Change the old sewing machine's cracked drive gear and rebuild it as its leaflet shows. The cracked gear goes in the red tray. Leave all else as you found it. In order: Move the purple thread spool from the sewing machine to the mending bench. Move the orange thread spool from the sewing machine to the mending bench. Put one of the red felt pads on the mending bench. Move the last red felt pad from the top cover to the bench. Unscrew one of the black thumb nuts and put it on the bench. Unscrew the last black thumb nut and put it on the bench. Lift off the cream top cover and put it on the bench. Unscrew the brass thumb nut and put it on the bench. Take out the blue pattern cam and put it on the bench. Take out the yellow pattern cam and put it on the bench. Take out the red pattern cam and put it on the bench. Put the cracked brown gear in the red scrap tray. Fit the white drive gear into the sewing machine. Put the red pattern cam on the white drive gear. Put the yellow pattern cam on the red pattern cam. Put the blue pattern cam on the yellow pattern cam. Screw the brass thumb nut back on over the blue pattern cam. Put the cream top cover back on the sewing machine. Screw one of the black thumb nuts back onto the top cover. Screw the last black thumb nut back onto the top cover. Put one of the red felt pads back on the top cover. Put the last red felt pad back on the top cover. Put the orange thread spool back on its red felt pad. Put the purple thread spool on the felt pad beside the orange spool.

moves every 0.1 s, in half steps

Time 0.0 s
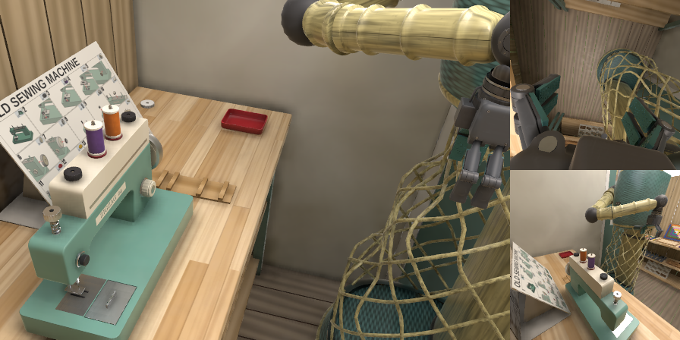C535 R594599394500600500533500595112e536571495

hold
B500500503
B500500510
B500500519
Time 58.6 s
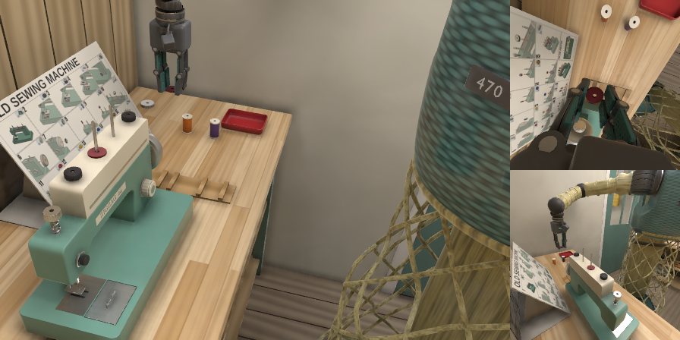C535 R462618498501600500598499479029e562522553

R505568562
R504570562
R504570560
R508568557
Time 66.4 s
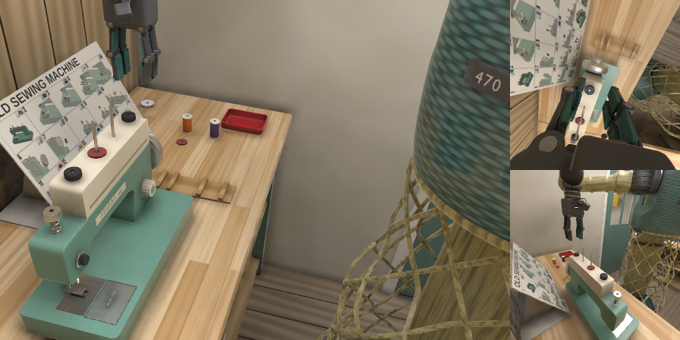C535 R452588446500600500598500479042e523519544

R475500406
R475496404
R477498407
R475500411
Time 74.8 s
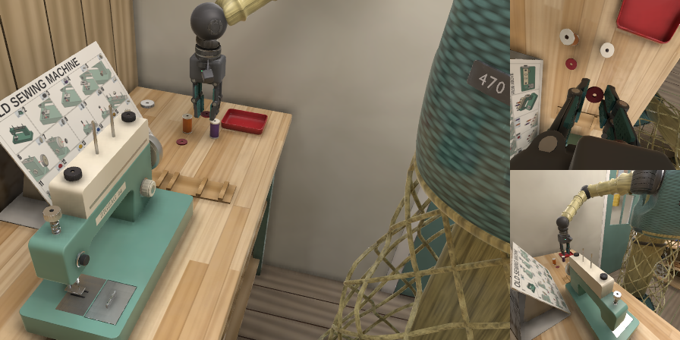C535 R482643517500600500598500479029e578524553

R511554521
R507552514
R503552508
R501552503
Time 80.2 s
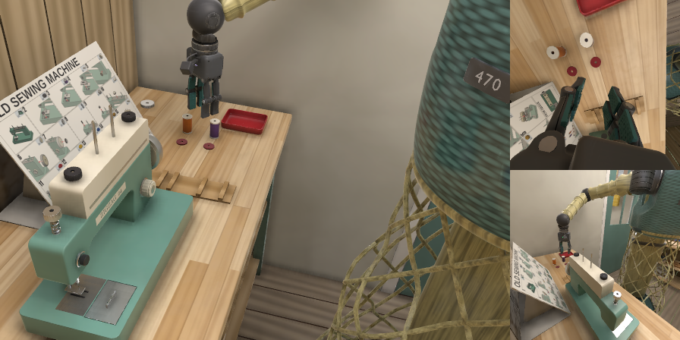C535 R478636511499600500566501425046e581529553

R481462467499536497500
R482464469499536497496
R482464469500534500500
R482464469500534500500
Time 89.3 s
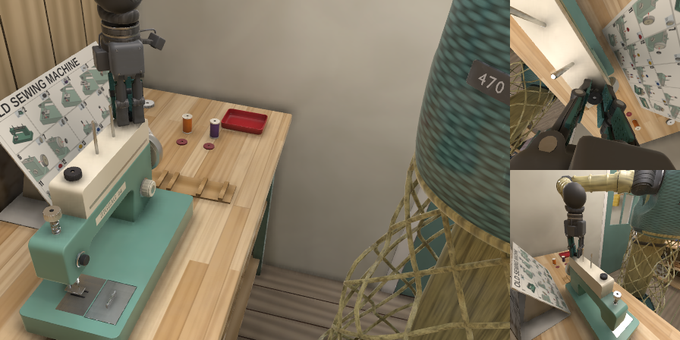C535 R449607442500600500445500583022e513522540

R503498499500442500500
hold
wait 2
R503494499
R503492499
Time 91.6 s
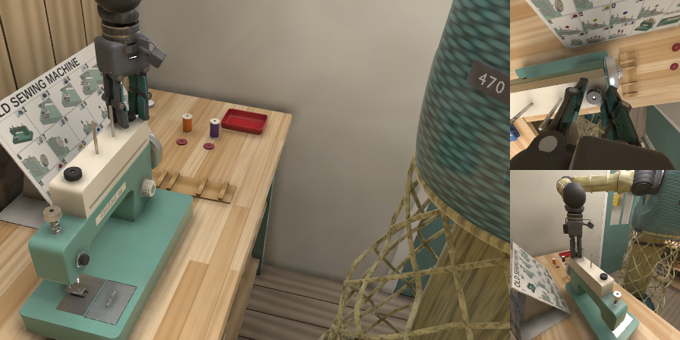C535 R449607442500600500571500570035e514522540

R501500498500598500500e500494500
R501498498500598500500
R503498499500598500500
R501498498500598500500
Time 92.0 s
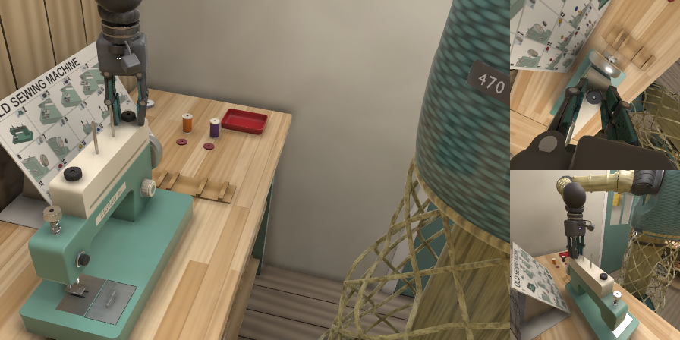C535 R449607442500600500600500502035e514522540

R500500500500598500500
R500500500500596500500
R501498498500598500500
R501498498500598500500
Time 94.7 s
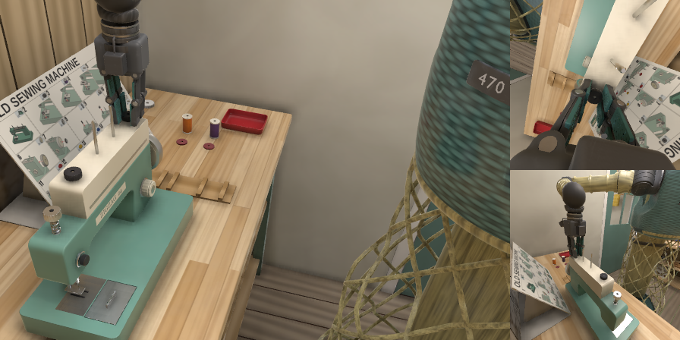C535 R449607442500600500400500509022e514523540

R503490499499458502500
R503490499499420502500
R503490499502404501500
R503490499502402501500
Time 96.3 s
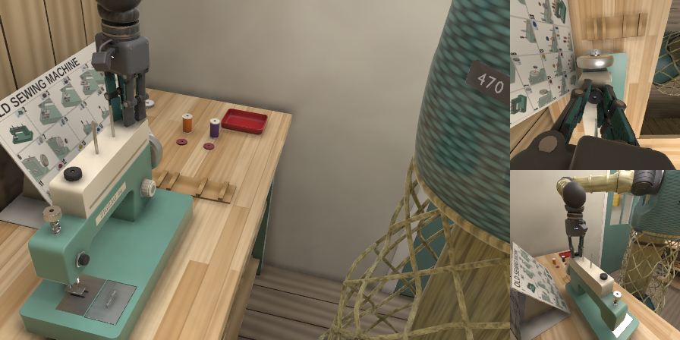C535 R449606442500600499589500455022e514523540

R503490499502400501500
R503488499502400501500
R503488499502400501500
R502488501502400501500
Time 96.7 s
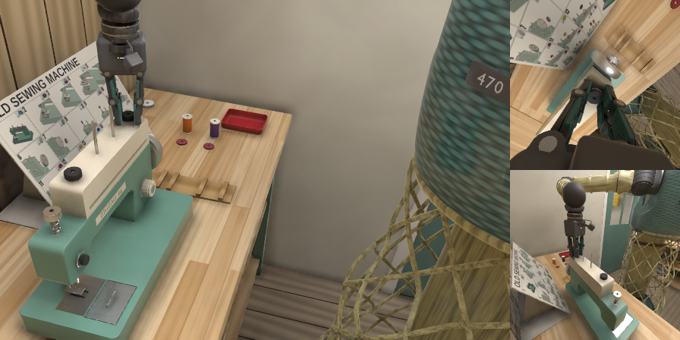C535 R449606442500600499596500529022e514523540

R502488501502400501500
R502488501502402501500
R502488501500400500500
R502488501499400502500
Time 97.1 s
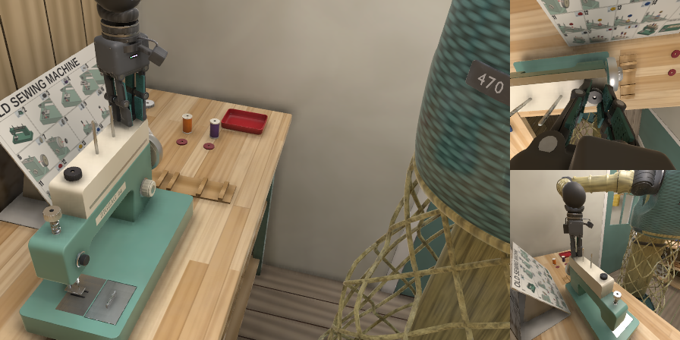C535 R449606442501600500550500587022e514523540

R502490501501402503500
R502490501501402503500
R501490498500400500500
R501490498500400500500
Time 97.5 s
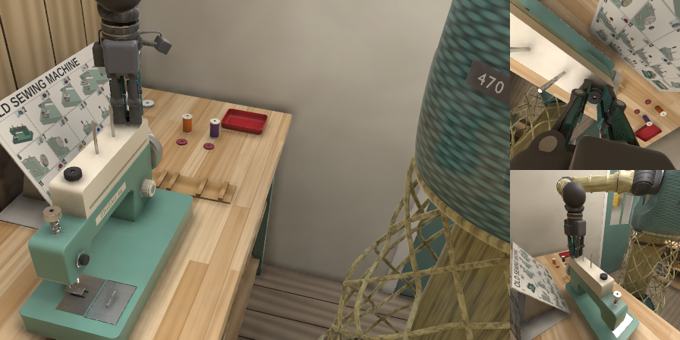C535 R449606442501600500477500597022e514523540

R501490498499402502500
R501490498499428502500
R501490498499468502500
hold
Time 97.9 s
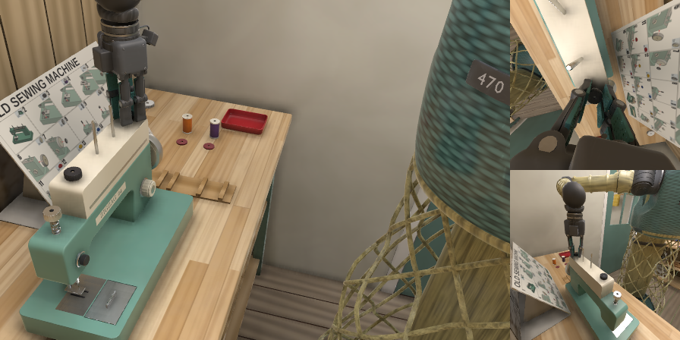C535 R449606442500600500432501573022e514523540

hold
R501488498
R501486498
hold
R501484498
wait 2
R501488498
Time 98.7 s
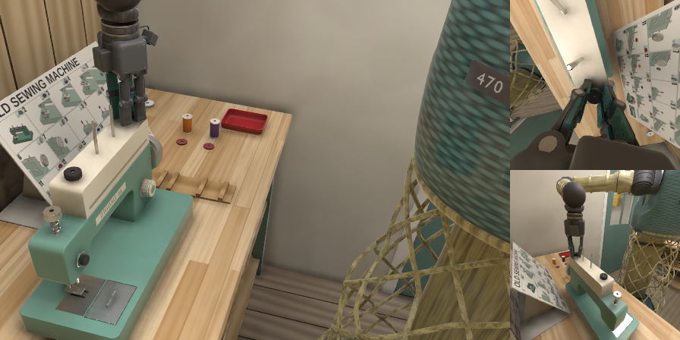C535 R449606442500600500432501573022e514523540

R501492498500500500514
R500494500500500500513
hold
R503500499
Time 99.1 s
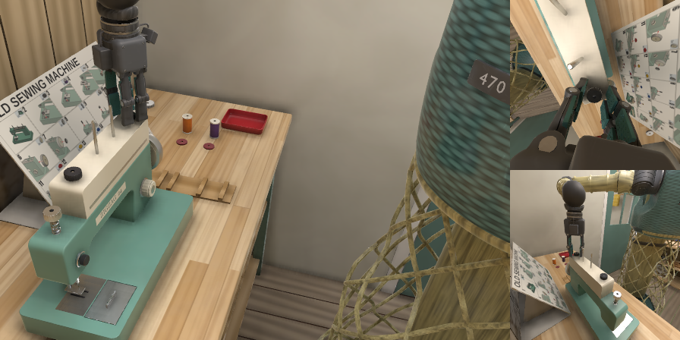C535 R449605442500600500432501573035e514523540

R501500498500506500500
R500500500500542500500
R502500501502580501500
R503498499502596501500
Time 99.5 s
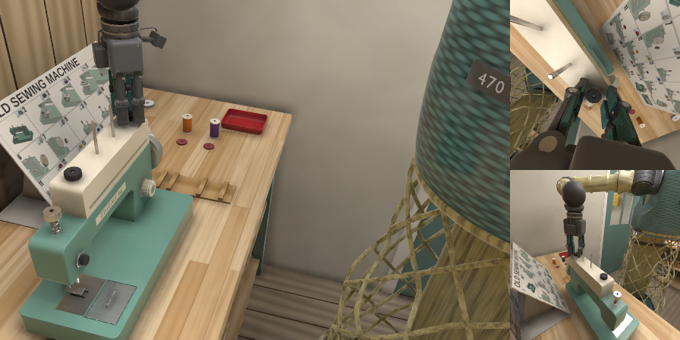C535 R449606442500600500467500594035e514523540

R501498498500596500500
R501500498500598500500e500494500
R503500499500598500500
R503500499500598500500
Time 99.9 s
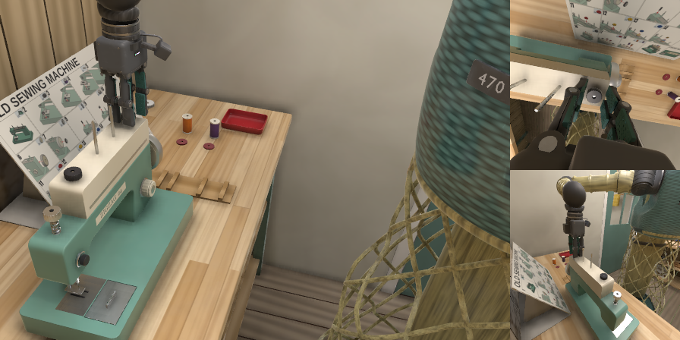C535 R449606442500600500540500592035e514522540

R501498498500598500500
R501498498500598500500
R500498500500598500500
R500500500500598500500
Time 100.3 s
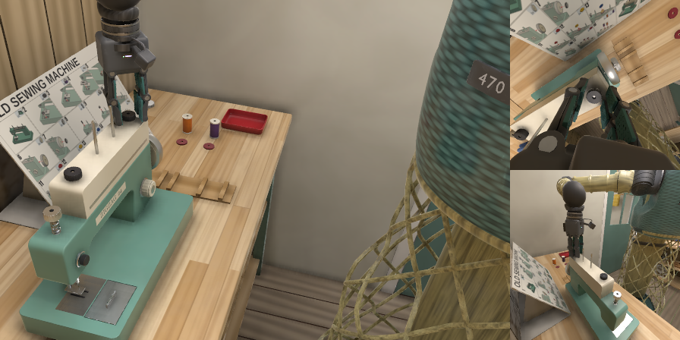C535 R449606442500600500592500539035e514522540

R501500498500598500500
R501498498500598500500
R503498499500598500500
R503498499500596500500
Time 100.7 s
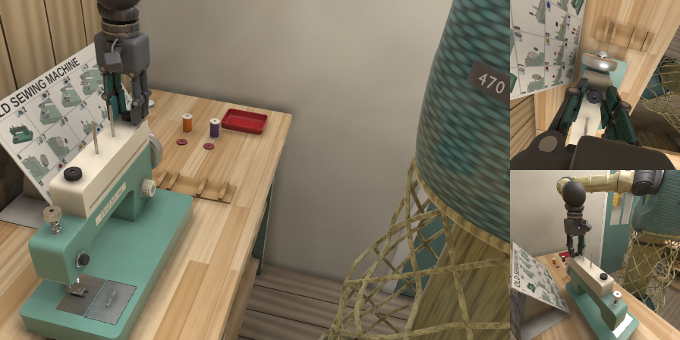C535 R449606442500600500594500466035e514523540

R501500498500598500500
R501500498500598500500
R499498497500598500500
R501498498500598500500
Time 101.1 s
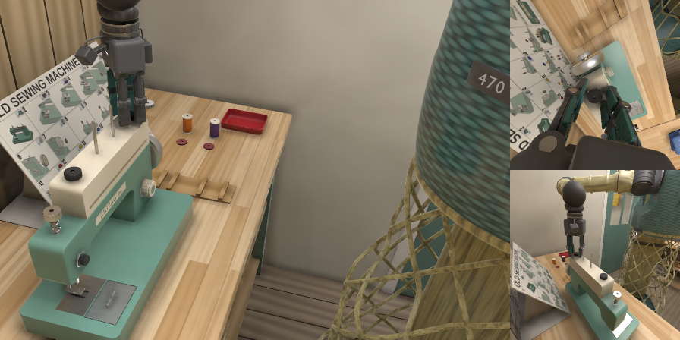C535 R449606442500600500545500411035e514523540

R501498498500598500500
R501498498500598500500
R501500498500598500500
R501500498500598500500
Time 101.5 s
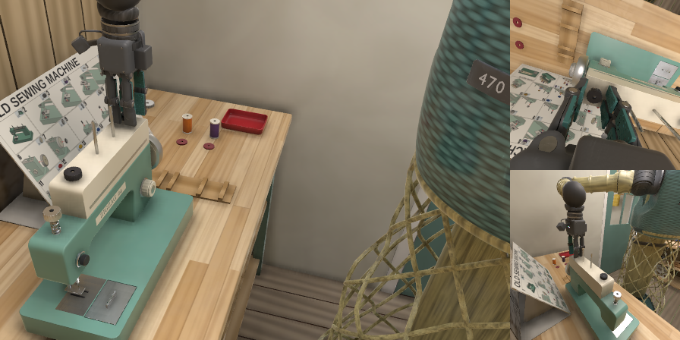C535 R449606442500600500471500404035e514523540

R501498498500598500500
R503496499500598500500
R503498499500598500500
R500500500500598500500
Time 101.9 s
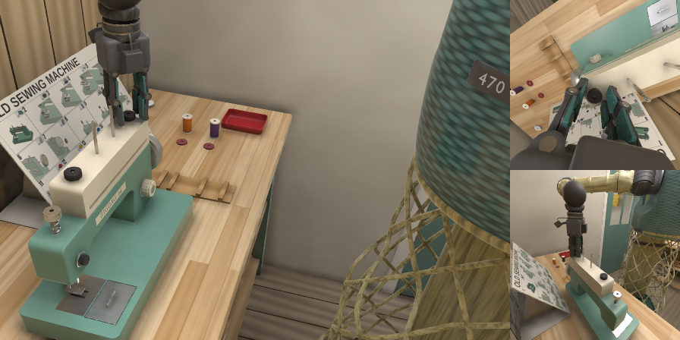C535 R449606442500600499413499450035e515524540

R500500500501598498500
R500500500501598498500
R501498498500572500500e498492499
R501498498500532500500
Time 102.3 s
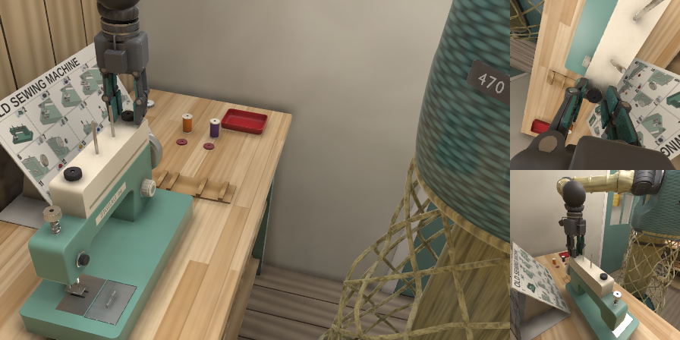C535 R449606442500600500400500508035e514523540

hold
R501498498500500500477
hold
hold
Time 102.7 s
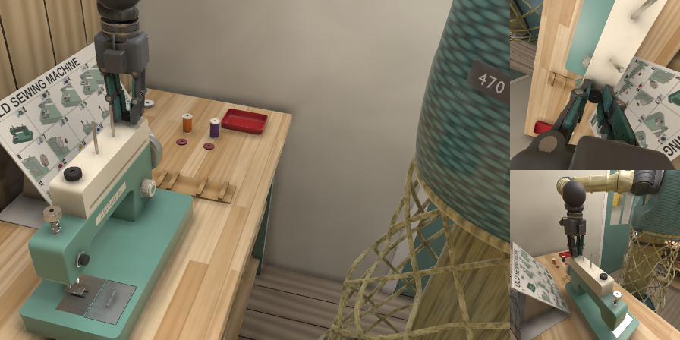C535 R449606442500600500400500509022e514523540

hold
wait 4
R501496498
R503492499500492500500
R503490499500458500500
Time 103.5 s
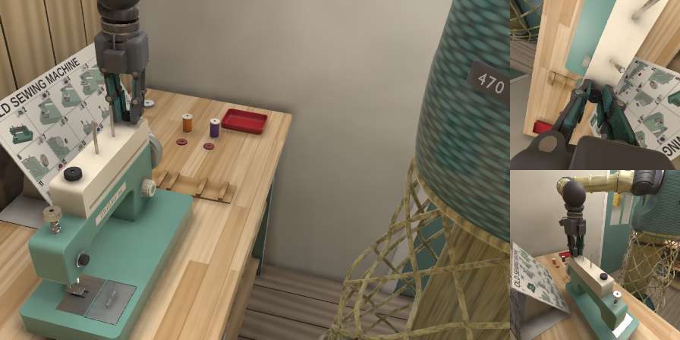C535 R449606442500600500400500507022e514523540

R503490499502420501500
R501490498502404501500
R501490498500402500500
R501490498500402500500
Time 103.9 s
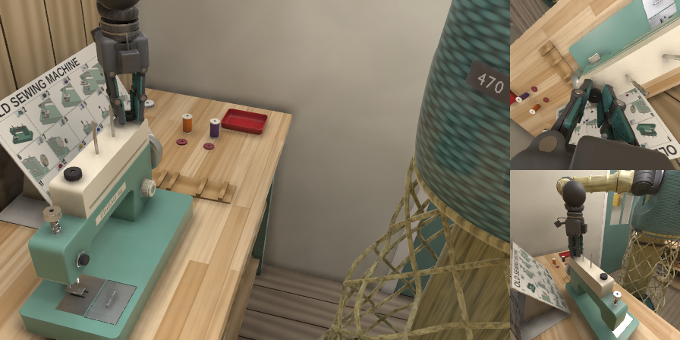C535 R449606442500600500418500443022e514523540

R501490498500402500500
R501490498499402502500
R500490500499402502500
R500492500500402500500
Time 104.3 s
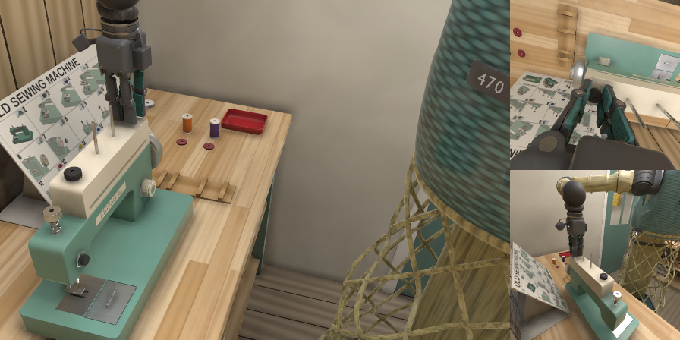C535 R449606442500600500479500402022e514523540

R500492500499402502500
R500492500499402502500
R503492499500402500500
R503492499500402500500
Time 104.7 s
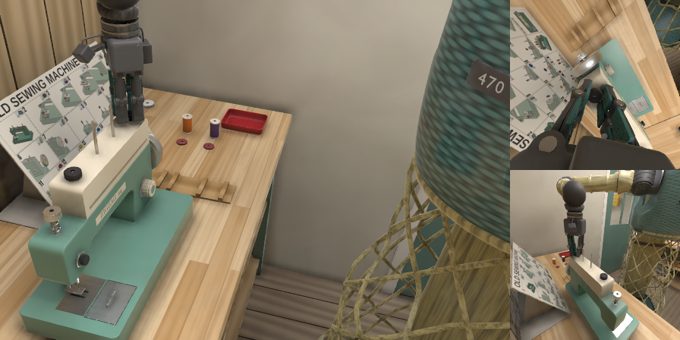C535 R449606442500600500552500415022e514523540

R503492499500402500500
R503492499499400502500
R503492499499402502500
R501492498500402500500
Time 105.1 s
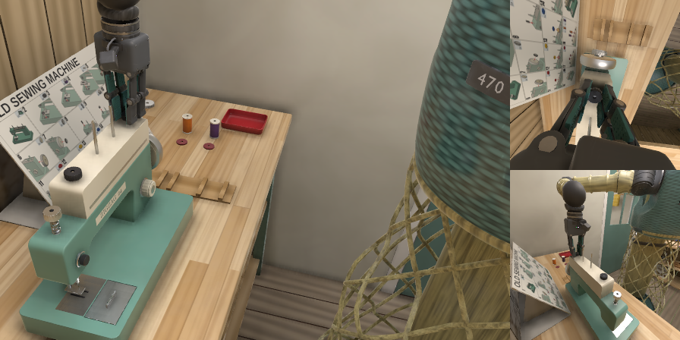C535 R449605442500600500596500473022e514523540

R501492498500402500500
R501492498500404500500
R503492499502402501500
R503492499499402502500
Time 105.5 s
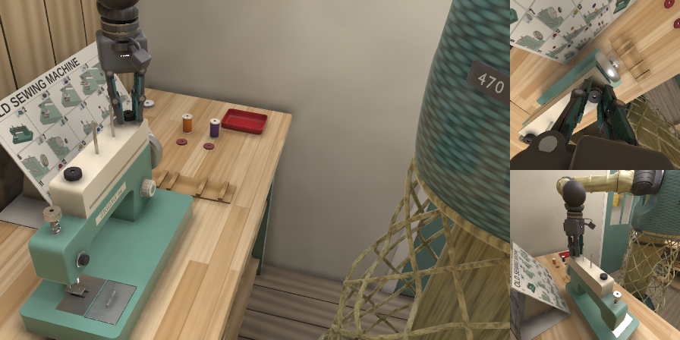C535 R449605442500600500588500547022e514523540

R502492501500402500500
R502492501500402500500
R503492499499402502500
R503492499499402502500
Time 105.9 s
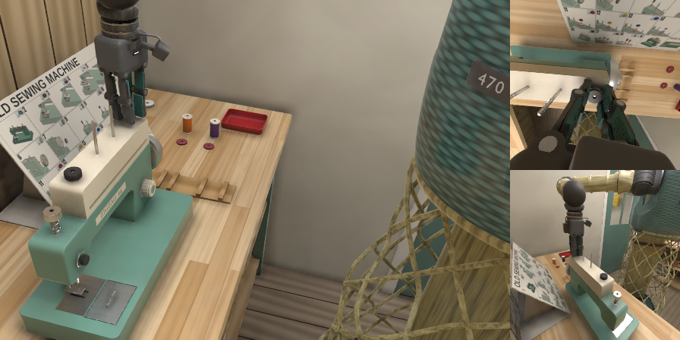C535 R449605442500600500532500595022e514523540

R503492499500402500500
R503492499500402500500
R503494499499402502500
R503494499499402502500
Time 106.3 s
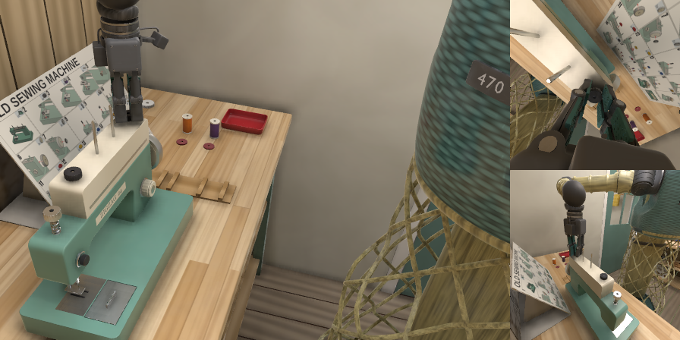C535 R449605442500600500459500591022e514523540

R503494499500428500500
R503494499502468501500
hold
hold
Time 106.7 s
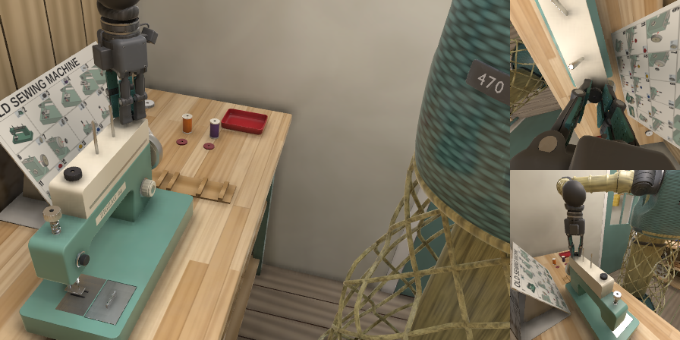C535 R449605442500600500431500573022e514523540

hold
R503496499500502500514
R503496499500500500513
hold
R501498498
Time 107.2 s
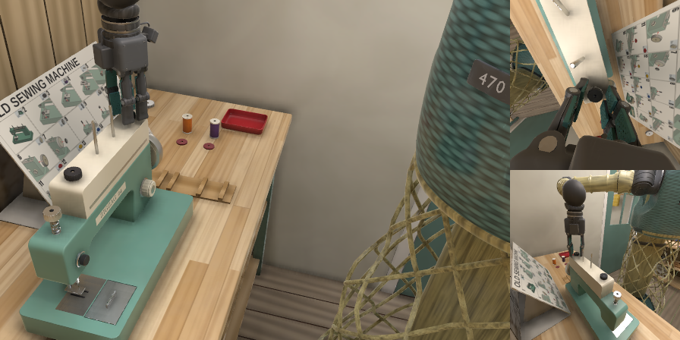C535 R450605442500600499431500573035e514523540

R501500498502508501500
R500500500500542500500
R500498500500580500500
R501498498500596500500
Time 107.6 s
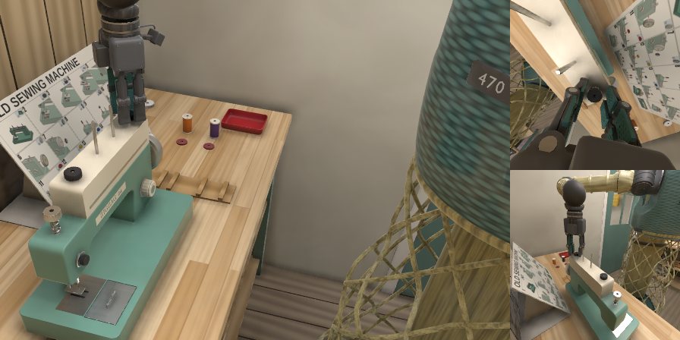C535 R449605442500600500458500591035e514523540

R501500498500596500500
R501500498500598500500
R501498498500598500500
R500498500500598500500
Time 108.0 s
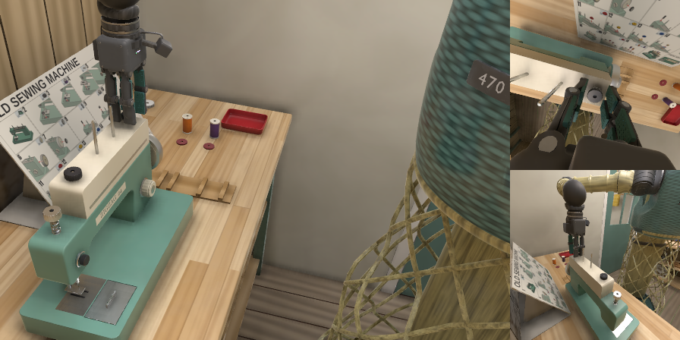C535 R449605442500600500531500595035e514523540

R500498500500598500500e498494499
R500498500500598500500
R503500499500598500500
R501498498500598500500
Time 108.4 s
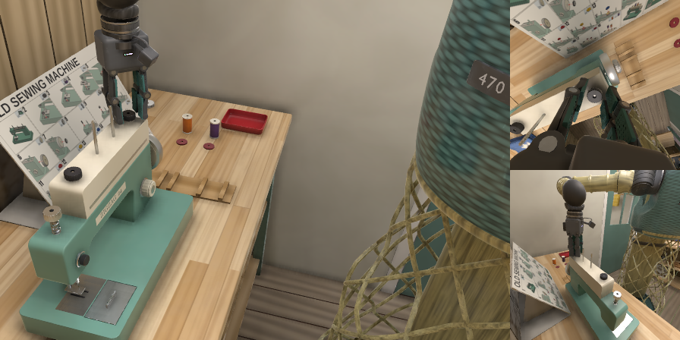C535 R449605442500600500588500548035e514522540

R501498498500598500500
R501498498500598500500
R503500499500596500500
R502500501500598500500
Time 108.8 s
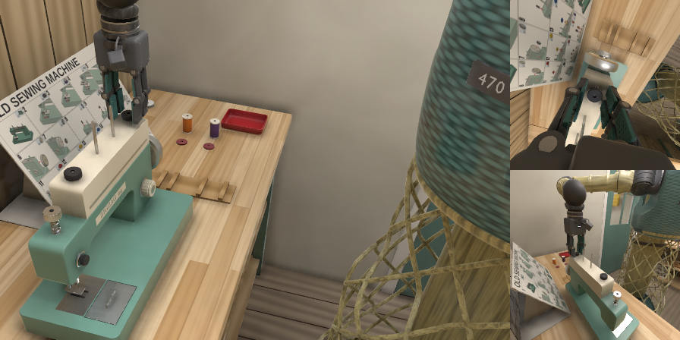C535 R449605442500600500597500475035e514523540

R500498500500598500500
R501498498500598500500
R501500498500598500500
R501500498500598500500
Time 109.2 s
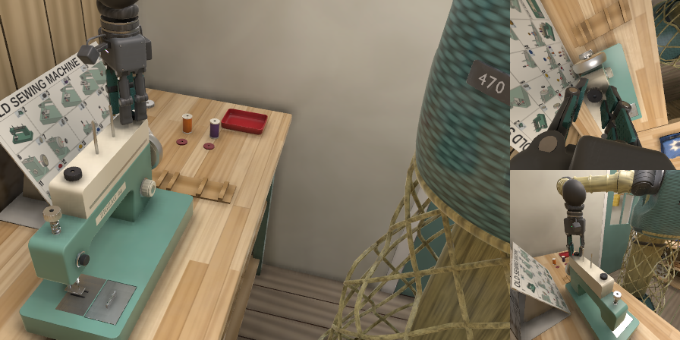C535 R449605442500600500553500415035e514523540

R501498498500598500500
R503498499500598500500
R503498499500598500500
R501498498500598500500
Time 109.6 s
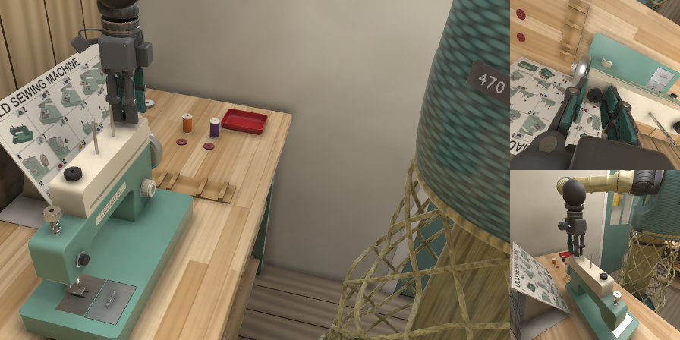C535 R449605442500600500480500402035e514523540

R501500498500598500500
R501500498500596500500
R501500498500598500500
R502500501500598500500
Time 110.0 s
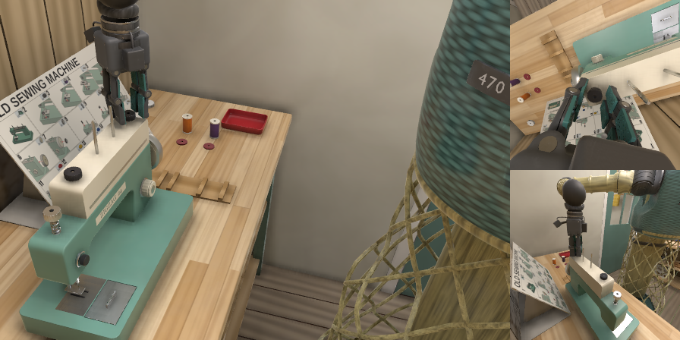C535 R449605442500600499419500442035e515524540

R502500501502598501500
R501498498502596501500
R499498497500572500500
R501500498500532500500
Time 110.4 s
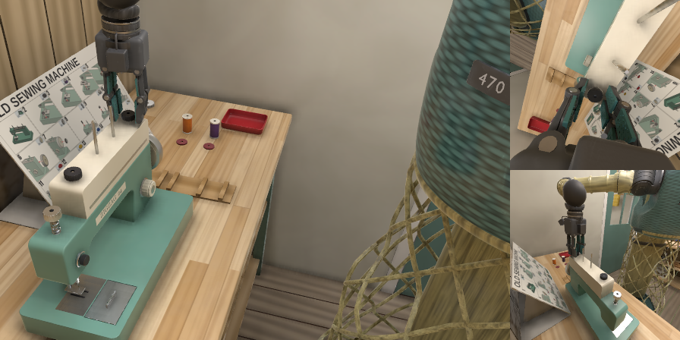C535 R449605442500600500400500506035e515524540

R501500498500506500500
hold
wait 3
R503500499
hold
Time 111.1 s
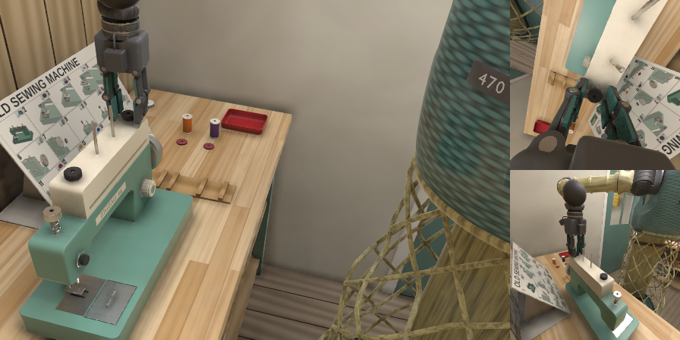C535 R449605442500600500400500508035e514524540

R501500498
hold
R500500500
hold
R501502498
R501502498500500500477
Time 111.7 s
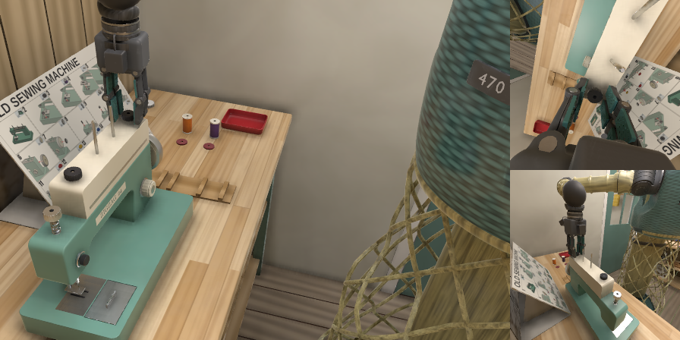C535 R449606442500600500400500508035e514524540

R502502501
R502500501
hold
hold
hold
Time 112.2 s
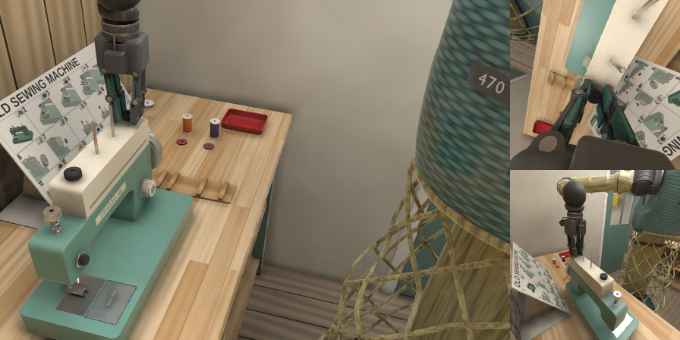C535 R449606442500600500400500508022e514524540

R503496499
R502492501500494500500
R502492501500460500500
R503492499500422500500
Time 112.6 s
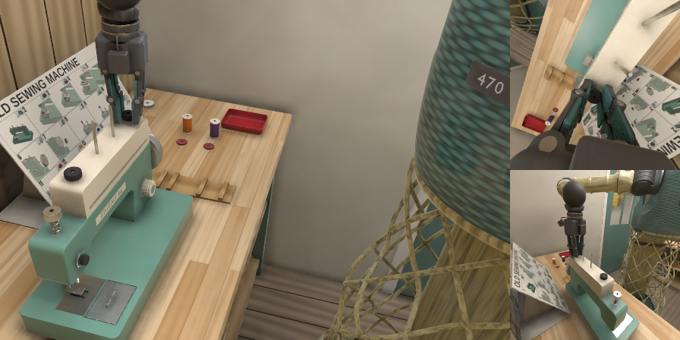C535 R449606442500600500401500487022e515524540

R503492499500404500500
R503492499500400500500
R503492499502400501500
R503492499500400500500e498492499
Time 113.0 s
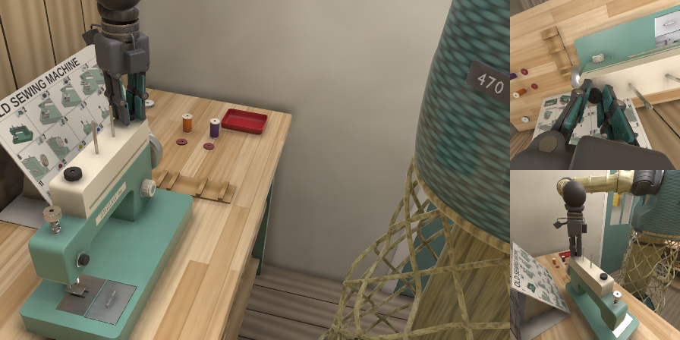C535 R449606442500600500436500423022e514524540

R502492501500400500500
R502492501502400501500
R502492501500400500500
R502492501500402500500
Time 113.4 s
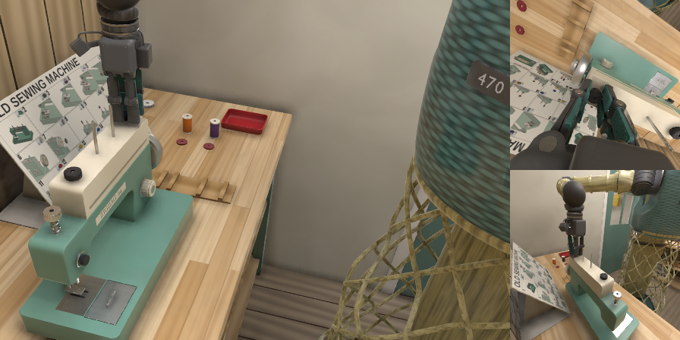C535 R449606442500600500507500400022e514523540

R502492501502400501500
R502492501500400500500
R502492501500402500500
R502492501500400500500
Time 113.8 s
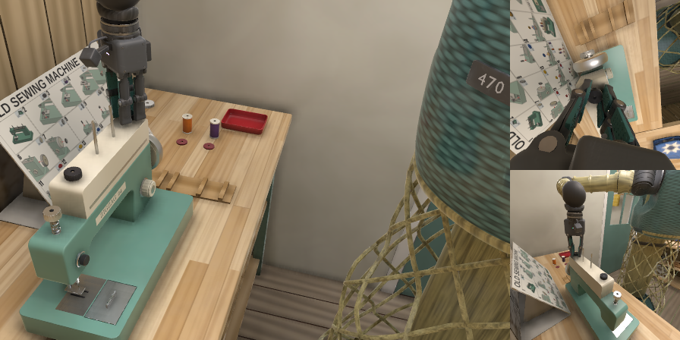C535 R449606442500600500573500432022e514523540

R502492501500400500500
R502492501499400502500
R502492501500400500500
R502492501502402501500
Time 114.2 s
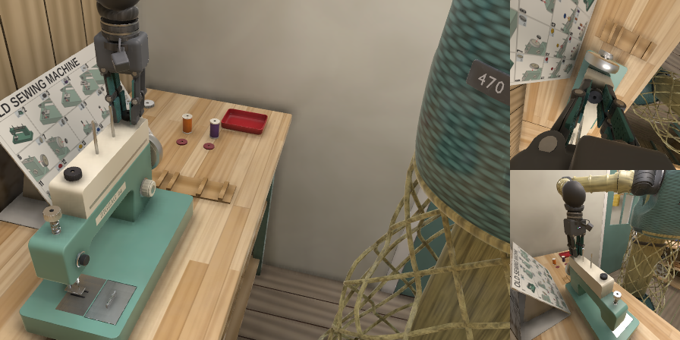C535 R449606442500600500600500501022e514523540

R502492501502400501500
R502492501500400500500
R502492501500402500500
R502492501502400501500
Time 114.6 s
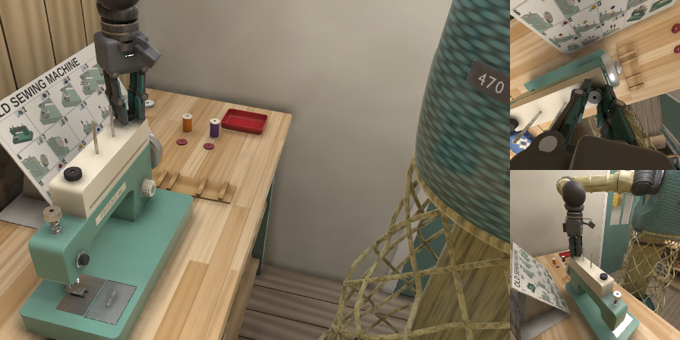C535 R449606442500600500572500569022e514523540

R502492501501400503500
R502492501499402502500
R502492501500400500500
R502492501500400500500
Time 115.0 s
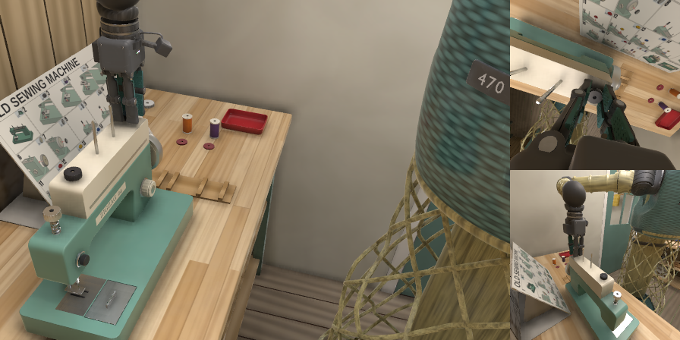C535 R449606442500600500505500600022e514523540

R503494499499402502500
R503494499499400502500
R503492499500400500500
R503492499500428500500
